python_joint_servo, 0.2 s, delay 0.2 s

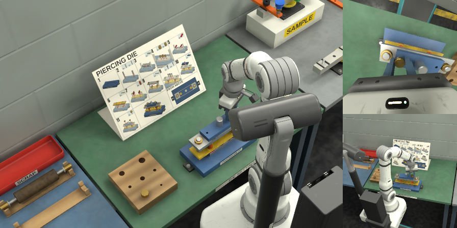R joints 18 3 134 0 44 139, 383 -102 149, 0 0 -100, -39 92 0, 27. Torso joints 466. Base. Camera -519 674 1556, 56 -33 -76, -55 -83 -5
arm.servo_j([0.306, 0.047, 2.332, 0.000, 0.765, 2.431])
arm.gripper.move(0.027)
torso.move(0.466)
base.move(0.000, 0.000, 0.000)

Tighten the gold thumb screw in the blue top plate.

arm.servo_j([0.306, 0.046, 2.333, 0.000, 0.763, 2.501])
arm.gripper.move(0.018)
